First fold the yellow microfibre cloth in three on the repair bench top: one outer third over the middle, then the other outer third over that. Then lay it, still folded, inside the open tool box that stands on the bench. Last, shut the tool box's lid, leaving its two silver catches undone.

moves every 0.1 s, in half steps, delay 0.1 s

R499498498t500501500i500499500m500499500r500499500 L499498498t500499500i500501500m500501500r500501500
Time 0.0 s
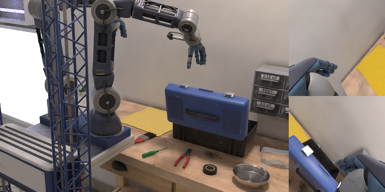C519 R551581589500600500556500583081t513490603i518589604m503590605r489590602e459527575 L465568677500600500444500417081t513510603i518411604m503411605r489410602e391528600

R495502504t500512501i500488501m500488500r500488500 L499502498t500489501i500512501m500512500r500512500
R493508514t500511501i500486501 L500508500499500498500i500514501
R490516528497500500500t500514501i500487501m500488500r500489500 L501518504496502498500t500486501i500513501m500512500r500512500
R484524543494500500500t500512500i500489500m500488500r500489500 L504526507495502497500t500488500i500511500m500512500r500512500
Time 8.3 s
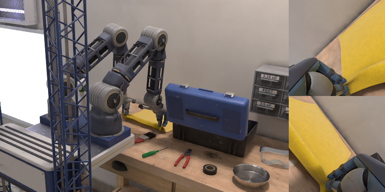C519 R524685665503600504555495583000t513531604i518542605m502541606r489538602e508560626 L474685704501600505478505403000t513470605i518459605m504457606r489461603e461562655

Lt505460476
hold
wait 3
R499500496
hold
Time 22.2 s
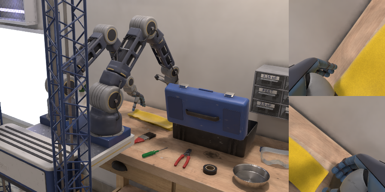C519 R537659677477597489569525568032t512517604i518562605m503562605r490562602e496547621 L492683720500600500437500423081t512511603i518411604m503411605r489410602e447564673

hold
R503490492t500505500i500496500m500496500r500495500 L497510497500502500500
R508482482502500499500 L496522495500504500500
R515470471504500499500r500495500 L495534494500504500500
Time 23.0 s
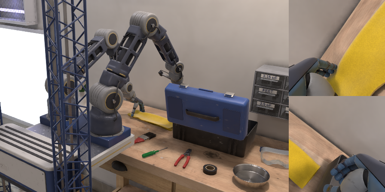C519 R543648667477597493570522568019t512524604i518555605m503555605r490553602e496542610 L491692719500600500434500425081t512511603i518411604m503411605r489410602e447571678

R540424425508500501500t500503500i500496500m500496500r500495500 L499514498
R539424426508500501500t500503500i500496500m500496500
R540424425507502499500t500504500i500496500m500496500 L497506497t500491501i500505501m500506500r500505500
R540424425507502499500t500504500i500496500m500496500
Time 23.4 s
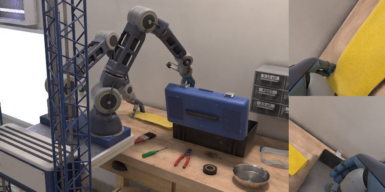C519 R552633652477597499570517569011t513527604i518551605m503551605r490548602e494536593 L491694719500600501434501425081t512510603i518410604m503410605r490410602e448573679

R540424425510500499500t500501500i499500500m500501500 Lt500491501i500506501r500505500
R540428425510500499500t501508497i500496498m500498499 Lt500494500i500508501m500506500r500505500
R538432422510502499500t500502500i500499500m500499500 Lt500494500i500508501m500506501r500505500
R530442416513502497500t501508498i500496499m500497500 Lt500494500i500508501m500507501r500505500
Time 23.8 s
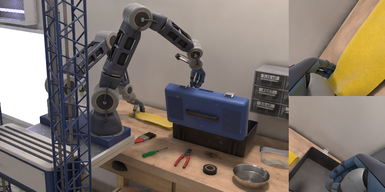C519 R561617636478597505571512570004t513532603i517548604m503549604r490548602e489533583 L491694719501600501434501425072t513500604i518416605m503415604r490416602e448573680

R523456408517502495500t501515494i499492497m500496498 Lt500494500i500507501m500506501r500506500
R515472402523502493500t503522489i499487494m501493497 Lt500492500i500507500m500506500r500506500
R510484396526502490500t500498500i500501500m500500501 Lt500492500m500505500r500506500
R506494391529504488500t500495502i500501501m500502502 Li500506500m500505500r500506500
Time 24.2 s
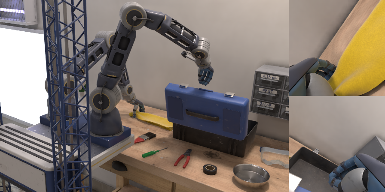C519 R566609616483596520572499569000t512540601i517545604m504544603r490548602e485531576 L491694719501600501434501425058t513492604i518422605m503421605r490422602e448573680

R500502394529504488500t500494502i501501501 Lt500495500i500507500m500505500r500506500
R498504406525502489500m500501500 Lm500505500r500506500
R498504425519502491500t500496502i500501500m500501500 Lt500497500i500507500m500505500r500505500
R499502448514502495500i500501500 Lt500497500i500507501m500505501r500505500
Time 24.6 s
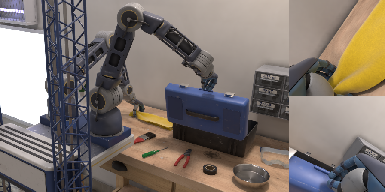C519 R566609596491592539573479565000t512534603i518547605m503547605r490548602e484531568 L491694719500600501434501425048t513487604i518427605m503426604r490429602e448573680

R498502464510500496500 Lm500505501r500505500
R498500483 Lt500497500i500506500m500505501r500505500
R498498494502500499500 Lt500502500m500505501r500505500
Lm500505500r500505500
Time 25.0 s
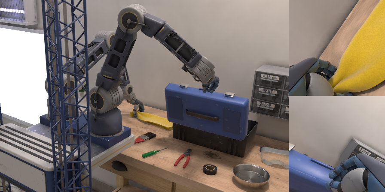C519 R567610590494589544572474564004t512531605i518548605m503547605r490548602e486532564 L491694719500600501434501425041t513485604i518431605m503432605r490434602e448573680

Li500505500m500505500r500505500
Li500505500m500505500r500505500
Lm500504500r500505500
Li500505500m500504500r500505500
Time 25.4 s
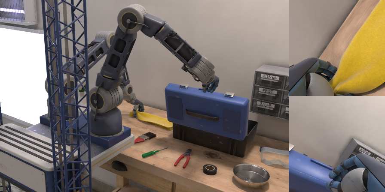C519 R567610590494589544573473563004t512531605i518548605m503547605r490548602e486532564 L491694719500600501434501425040t513488604i518435605m503437605r490439602e448573680

Lm500504500r500505500
Li500505500r500505500
Li500505500m500504501r500505500
Lm500504501r500505500
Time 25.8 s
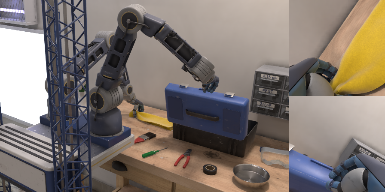C519 R567610590494589544573474564004t512531605i518548605m503547605r490548602e486532564 L491694719500600501434501425037t513489604i518438605m503440605r490444602e448573680

L496502495i500505500m500504501r500505500
L499494493i500505500m500505500r500505500
L502482490i500505500m500505500r500506500
L506464489i500505500m500505500r500506500
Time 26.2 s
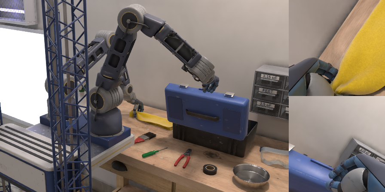C519 R567610590494589544573474564004t512531605i518548605m503547605r490548602e486532564 L491694719500600500434500425032t513489605i518443605m503445605r490449603e448573679

L508452491i500506500m500505500r500506499
L508458491i500506500m500505500r500507499
L505468493i500506500m500506500r500506499
L502482496i500507500m500506500r500506500
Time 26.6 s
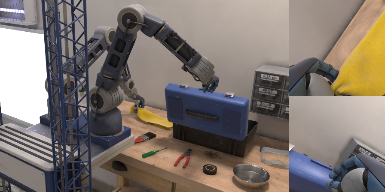C519 R567610590494589544573474564004t512531605i518548605m503547605r490548602e485532564 L493686717500600500434500425029t513490605i518448606m503450606r490454603e448567675

Li500507499m500506499r500506500
Li500508499m500507499
Li500508498m500507499r500504499
Lm500506499
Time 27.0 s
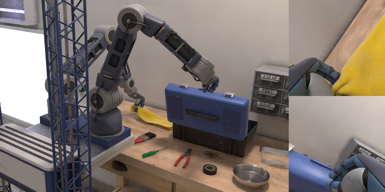C519 R567610590494589544573474564004t512531605i518548605m503547605r490548602e486532564 L493684717500600500434500425025t513492605i518454606m503456606r489460603e448565673

Li500507498m500506499
Lt500483499i499506498m501504498
L499496498t502468494i498514494m501507495
L502488496499502498500t504455486i497521489m502512493
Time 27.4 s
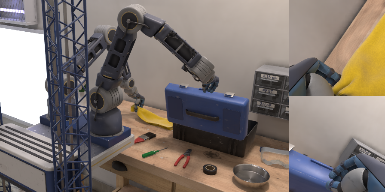C519 R567610590494589544573474564004t512531605i518548605m503547605r490548602e486532564 L493684717500600500434500425020t513491605i518458605m503459606r489460603e448565673

L506480492499504498500t504456483i497523487m502514492
L511466485496508498500t504459484
L517454480493512498500t504459483i496524486
L521436476492516497500t504459483
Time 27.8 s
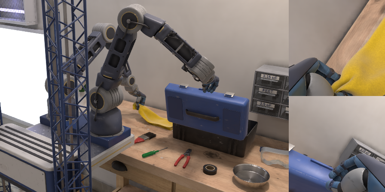C519 R567610590494589544573474564004t512531605i518548605m503547605r490548602e486532564 L495680715501600498431499428013t513485604i518459605m502460606r489460603e445562673

L528424468489518496500t504458482
L532414464486522496500
L537410463485524495500
L535408461486522496500
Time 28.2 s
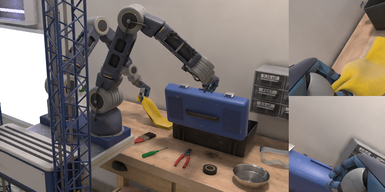C519 R567610590494589544573474564004t512531605i518548605m503547605r490548602e486532564 L502663708502599489421495439012t515484604i518459605m502460606r489460603e436554671

L537408460489520496500
L540410457490516498500t502458482
L543410458492510499500
L546410455494504500500
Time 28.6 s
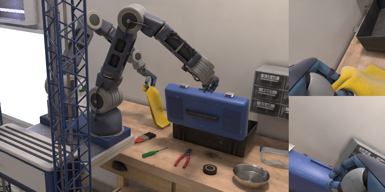C519 R567610590494589544573474564004t512531605i518548605m503547605r490548602e486532564 L511644699502598481413493451012t516484604i518459605m503460606r489461603e428548668

L549410452497498500500
L550412451500494503500
L552412450501490504500
L553414448502488506500
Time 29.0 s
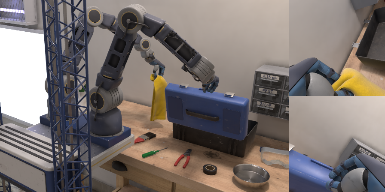C519 R567610590494589544573474564004t512531605i518548605m503547605r490548602e486532564 L520627690502598480414491450012t516484604i518459605m503460606r489461603e431542657

L553414448504488505500
L554420450503490503500
L556428448503490503500
L560446447502490499500
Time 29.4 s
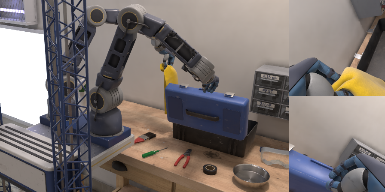C519 R567610590494589544573474564004t512531605i518548605m503547605r490548602e485532564 L533608678500598483419490442012t515484604i518459605m503460606r489461603e437539644

L565464446500492494500
L570484447501494492500
L575500443499496487500
L578514443498496483500
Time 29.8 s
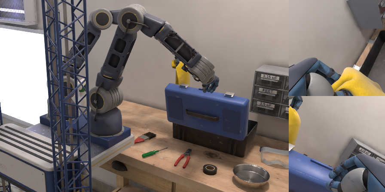C519 R567610590494589544573474564004t512531605i518548605m503547605r490548602e486532564 L549602667506598483422494437012t515484604i518458605m502460606r489460603e445542639

L580526443497498481500t503458482
L580532443497498481500
L580530443497498481500
L580528443499498480500
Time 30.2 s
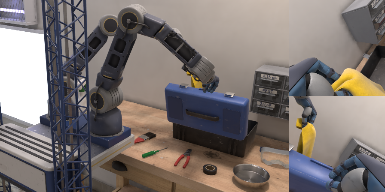C519 R567610590494589544573474564004t512531605i518548605m503547605r490548602e486532564 L564607656516597482423501436012t515484604i518458605m502460606r489460603e456548635

L580530443499498480500
L582530442499498480500
L583530443499498480500
L582530442499496480500
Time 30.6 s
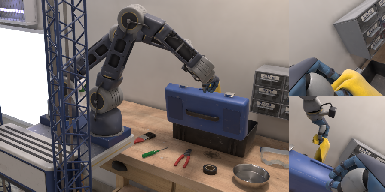C519 R567610590494589544573474564004t512531605i518548605m503547605r490548602e486532564 L585614643531593480425511435012t515483604i518458606m502460606r489460603e468558628

L579530444499496480500
L576528447499498480500
L570526452499498480500
L559522459498498483500
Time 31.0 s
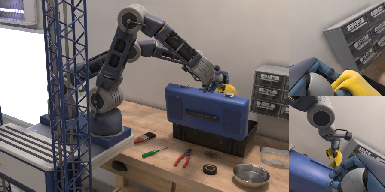C519 R567610590494589544573474564004t512531605i518548605m503547605r490548602e485532564 L603621631543588479428520434012t515483604i518457606m502459606r489460603e480574620

L546516465499498487500
L533510477501498492500
L522506483499500493500
hold
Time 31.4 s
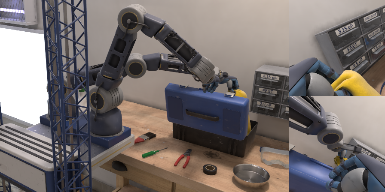C519 R567610590494589544573474564004t512531605i518548605m503547605r490548602e486532564 L612624625549584479430524433012t515482604i518457606m502459607r489460603e488591616

L502498499500498497500
hold
hold
hold
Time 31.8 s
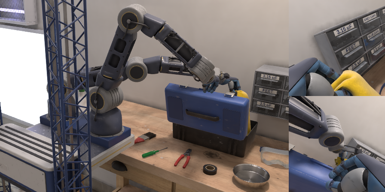C519 R567610590494589544573474564004t512531605i518548605m503547605r490548602e486532564 L614625624551583479430525433012t515482604i518457606m502459607r489460603e489595616

hold
L496496501
hold
hold
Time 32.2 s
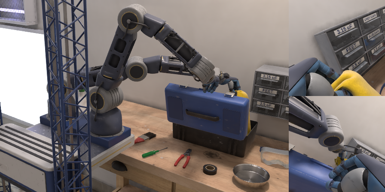C519 R567610590494589544573474564004t512531605i518548605m503547605r490548602e486532564 L613625624551584479431525433012t515482604i518457606m502459607r489460603e489594616

L497496500
hold
hold
hold
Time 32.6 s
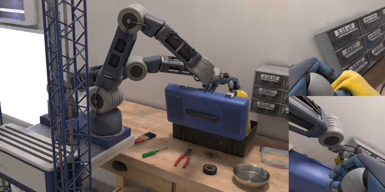C519 R567610590494589544573474564004t512531605i518548605m503547605r490548602e486532564 L613625624551583479430525433012t515482604i518457606m502459607r489460603e489594616

hold
hold
hold
hold
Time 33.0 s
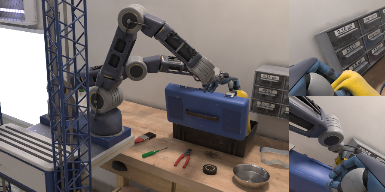C519 R567610590494589544573474564004t512531605i518548605m503547605r490548602e486532564 L613625624551583479430525433012t515482604i518457606m502459607r489460603e489594616

hold
hold
hold
hold
L494504502497500500500
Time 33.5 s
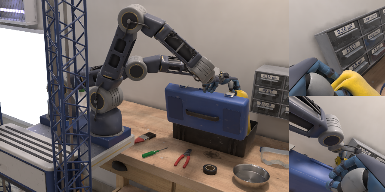C519 R567610590494589544573474564004t512531605i518548605m503547605r490548602e486532564 L613625624551583479430525433012t515482604i518457606m502459607r489460603e489594616

L491514508491498502500
L485528516482498507500
L477540520475498511500
L474548525469498514500
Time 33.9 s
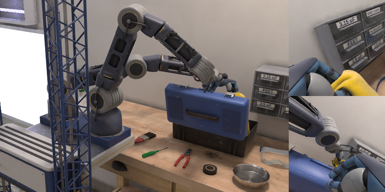C519 R567610590494589544573474564004t512531605i518548605m503547605r490548602e486532564 L611630627547583471430516430012t514483604i518457606m502459606r489460603e488593619

L470554526468498515500
L468558528466498516500
L466556527468500518500
L463562530472500519500t504458482i496524486
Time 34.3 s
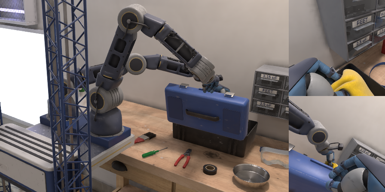C519 R567610590494589544573474564004t512531605i518548605m503547605r490548602e486532564 L605642632539579453431491428012t513484604i518458605m502460606r489460603e487592628

L461562531476500521500
L458566531480500523500
L455566534483500523500
L454564532486500523500
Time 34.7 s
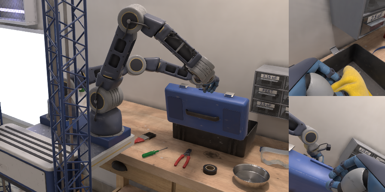C519 R567610590494589544573474564004t512531605i518548605m503547605r490548602e486532564 L598654637529576441433472431012t512484604i518459605m502460606r489460603e486596638

L453564531490502522500
L453558528499502520500
L451554529507502520500
L453548528513502521500
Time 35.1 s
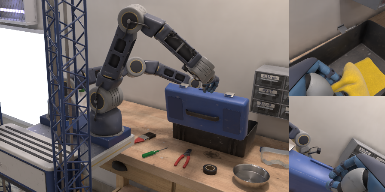C519 R567610590494589544573474564004t512531605i518548605m503547605r490548602e486532564 L587670645515576437439457433012t511484604i518460605m502460606r489460603e485600644

L453548528517504520500
L454546527520504520500e499500498
L454544527521504518500r502507496
L457542524519502518500
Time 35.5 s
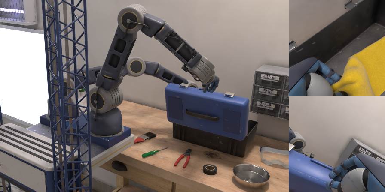C519 R567610590494589544573474564004t512531605i518548605m503547605r490548602e486532564 L577680651502585448444458429012t510484604i518460605m502460606r488459603e485599645

L462538520516502515500
L471528515512502511500
L479516510509502508500
L490506504
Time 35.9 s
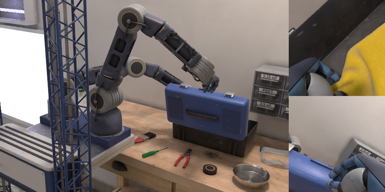C519 R567610590494589544573474564004t512531605i518548605m503547605r490548602e486532564 L570688656493590457446461425012t510484604i518460605m502460606r489460603e485599643

hold
L497498500
hold
Lt507458483i496522487r502506497
Lt505467489i498511494m501503496r501497499
Lt503488498i500489501m500485500r499483501
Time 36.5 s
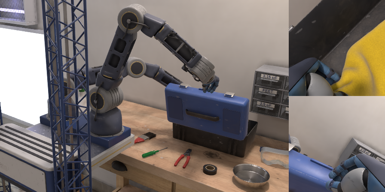C519 R567610590494589544573474564004t512531605i518548605m503547605r490548602e486532564 L569689656492591458447461425012t510484604i518460605m502460606r489460603e486600643

Lt503505500i500475501m500477500r499471501
Lt503509500i499471500m501475499r501478499
Lt502511500i497476497m502481498r502486498
Lt501508500i498488498m502488498r502493498
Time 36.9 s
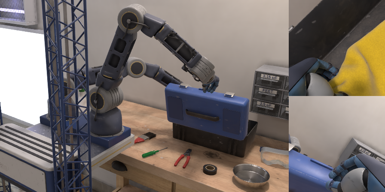C519 R567610590494589544573474564004t512531605i518548605m503547605r490548602e486532564 L569689656492591458447461425041t512488604i519435606m503435606r488434603e486600643

Lt500502500i499498500m501497500
Lt500499500i501503501r500498500
Lm499502501
Lt500505500i501495500m499495500r500494500
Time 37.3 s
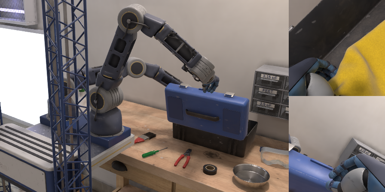C519 R567610590494589544573474564004t512531605i518548605m503547605r490548602e486532564 L569689656492591458447461425050t513492604i517429605m504429605r490430602e486600643

Lt500513500i500487500m500487500r500486500
Lr500488500
Lm500492500r500492500
hold
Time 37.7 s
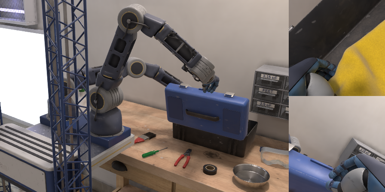C519 R567610590494589544573474564004t512531605i518548605m503547605r490548602e486532564 L569689656492591458447461425073t513503604i518418606m504418605r490418602e486600643

hold
L499496498
L499484498
L499470498
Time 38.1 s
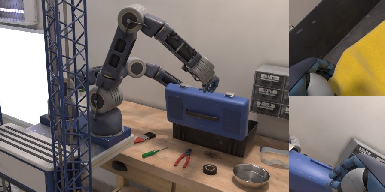C519 R567610590494589544573474564004t512531605i518548605m503547605r490548602e486532564 L569689656492591458447461425075t513505604i518417605m503417605r490416602e486600643

L500454497
L499444498501498502500
L490450501508498506500
L478464508518496511500
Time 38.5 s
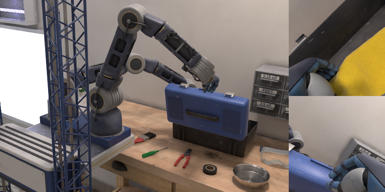C519 R567610590494589544573474564004t512531605i518548605m503547605r490548602e486532564 L569681656492591459447461425075t513505604i518417605m503417605r490416602e485594642

L470480511524494516500
L465488515527494519500
L463490516526494520500
L462490514524492519500
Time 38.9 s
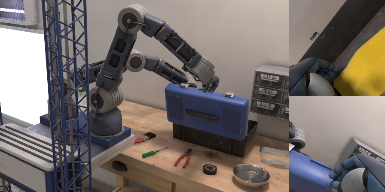C519 R567610590494589544573474564004t512531605i518548605m503547605r490548602e486532564 L563675660482595475455469416075t513505604i518417605m503417605r490416602e485589635

L461492507519494513500
L462494502511498506500
L460496497
L461498495501500502500
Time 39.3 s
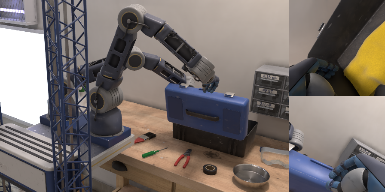C519 R567610590494589544573474564004t512531605i518548605m503547605r490548602e486532564 L555674661475596485460476412075t513505604i518417605m503417605r491415602e485585629

L459498496
L459498496
L459498496r497501500
L461498495
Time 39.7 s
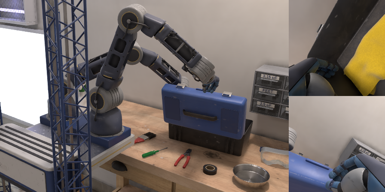C519 R567610590494589544573474564004t512531605i518548605m503547605r490548602e486532564 L547674660475596485460476412075t513505604i518417605m503417605r492415602e482578628

L468498496
L476498497r496501500
L486498499
hold
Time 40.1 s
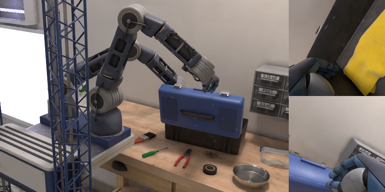C519 R567610590494589544573474564004t512531605i518548605m503547605r490548602e486532564 L542674659475596485460476412075t513505604i518417605m503417605r491416602e479573626

hold
hold
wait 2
L497486497499498498500
L499472496497498497500r497501501
